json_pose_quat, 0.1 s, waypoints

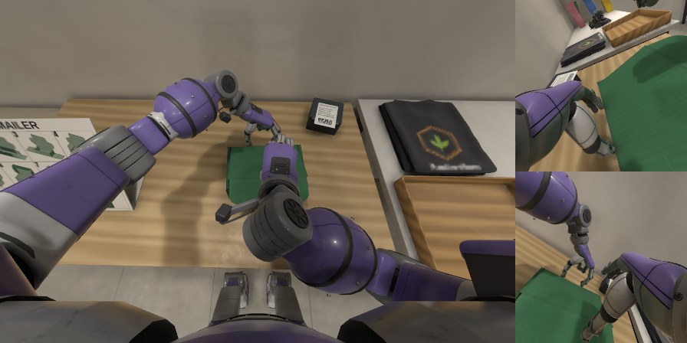R 322 -37 994, 37 -7 -93, 92 -12 37, 96, tips 15 -12 123, 21 106 124, 4 106 126, -12 107 122. L 488 -13 872, -17 -1 -99, -15 99 1, 65, tips 14 -7 124, 23 -86 125, 6 -88 125, -10 -41 65. Base. Head 0 62. Camera 101 0 1386, 47 0 -88, 0 -100 0
{"right": {"position": [0.322, -0.037, 0.994], "rotation": [0.151, 0.740, 0.646, 0.115], "gripper": 0.096, "thumb": [0.015, -0.012, 0.123], "index": [0.021, 0.106, 0.124], "middle": [0.004, 0.106, 0.126], "ring": [-0.012, 0.107, 0.122]}, "left": {"position": [0.488, -0.013, 0.872], "rotation": [0.083, 0.075, -0.994, -0.001], "gripper": 0.065, "thumb": [0.014, -0.007, 0.124], "index": [0.023, -0.086, 0.125], "middle": [0.006, -0.088, 0.125], "ring": [-0.010, -0.041, 0.065]}, "base": [0.000, 0.000, 0.000], "head": [0.001, 1.082]}

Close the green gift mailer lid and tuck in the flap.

{"right": {"rotation": [0.150, 0.740, 0.646, 0.114], "thumb": [0.015, -0.012, 0.124], "index": [0.021, 0.106, 0.125]}, "left": {"position": [0.488, -0.012, 0.871], "rotation": [0.085, 0.075, -0.994, -0.005], "gripper": 0.066, "thumb": [0.015, -0.007, 0.124], "index": [0.023, -0.087, 0.125], "middle": [0.006, -0.087, 0.125], "ring": [-0.010, -0.040, 0.063]}, "head": [-0.015, 1.074]}
